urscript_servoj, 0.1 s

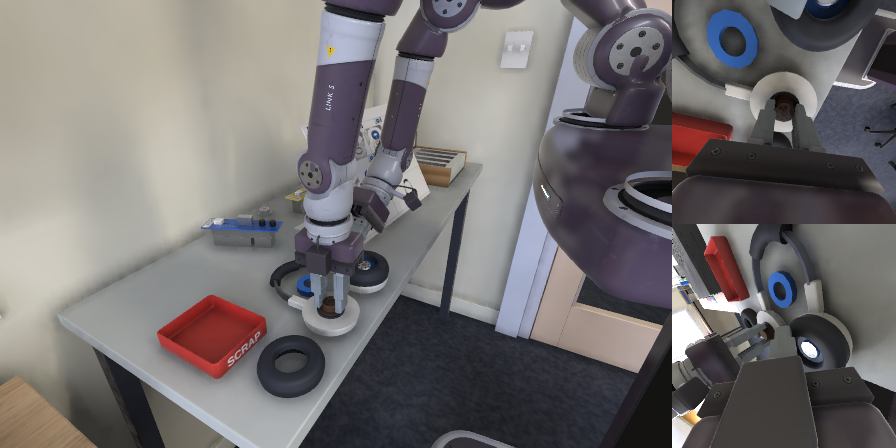R joints -5 39 56 76 100 44 -77, 432 -5 64, 17 70 -69, -17 -67 -72, 0. L joints -13 42 35 89 1 14 101, 416 105 46, 0 0 -100, -100 2 0, 27. Torso joints 781. Base. Camera 224 519 412, 36 -82 -45, -92 -39 -1
servoj([-0.0829, 0.6802, 0.9697, 1.3302, 1.7420, 0.7696, -1.3507]) # right
rq_move(255) # right
servoj([-0.2288, 0.7280, 0.6172, 1.5587, 0.0119, 0.2409, 1.7710]) # left
rq_move(183) # left
set_torso([0.781])
set_base([0.000, 0.000, 0.0000])

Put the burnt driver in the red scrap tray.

servoj([-0.0881, 0.6895, 0.9689, 1.3248, 1.7437, 0.7586, -1.3477]) # right
servoj([-0.2279, 0.7158, 0.6144, 1.5663, 0.0111, 0.2496, 1.7708]) # left
rq_move(209) # left
set_base([0.000, 0.000, -0.0001])
